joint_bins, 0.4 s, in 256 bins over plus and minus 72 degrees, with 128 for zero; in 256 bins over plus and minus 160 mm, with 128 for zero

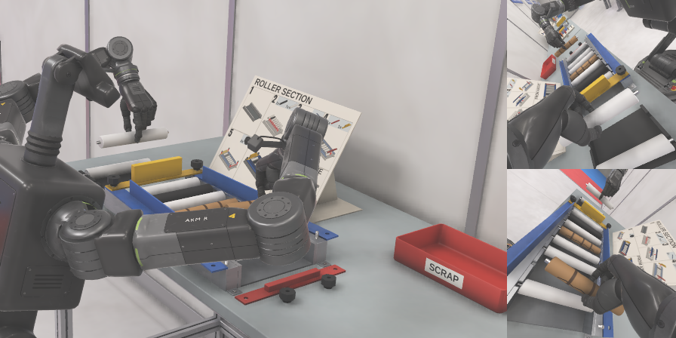R joints 122 48 -86 91 122 -76 -33, 530 -157 951, 0 0 -100, 19 98 0, 16, tips 15 25 124, 15 66 125, 7 45 62, -10 42 56, -22 42 51. L joints 123 63 -86 74 129 -101 -69, 505 369 958, 1 0 -100, 1 100 0, 16, tips 15 -24 124, 16 -65 125, 6 -45 63, -10 -42 56, -22 -42 51. Torso joints 125. Base. Camera -509 -1389 1598, 59 73 -33, 79 -61 6

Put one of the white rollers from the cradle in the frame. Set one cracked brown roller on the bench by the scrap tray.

131 135 122 120 119 132 140 2 128 128 128 128 128 128 128 128 128 128 128 128 128 128 128 129 120 128 146 129 145 149 3 128 128 128 128 128 128 128 128 128 128 128 128 128 128 128 128 128 128 128
